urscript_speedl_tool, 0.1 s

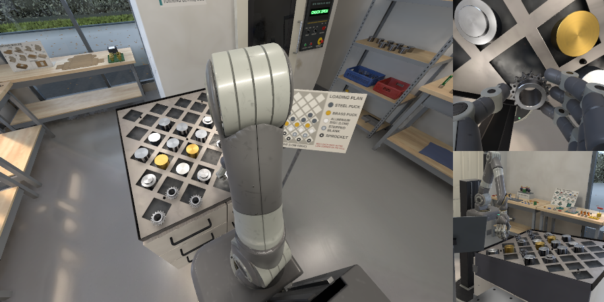R 21 697 484, -5 99 11, 82 -2 58, 62, tips 0 -41 175, 30 32 177, 0 44 178, -30 32 177. Base. Head -27 48. Camera 797, 0 74 67, 100 0 0

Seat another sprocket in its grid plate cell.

speedl(in_tool([-0.057, -0.085, 0.068, -0.02, 0.03, -0.07]), a=5)
rq_move(177)
set_thumb([0.000, 0.000, 0.000])
set_index([0.000, 0.000, 0.000])
set_middle([0.000, 0.000, 0.000])
set_ring([0.000, 0.000, 0.000])
set_base([0.000, 0.000, 0.00])
set_head([0.00, 0.00])
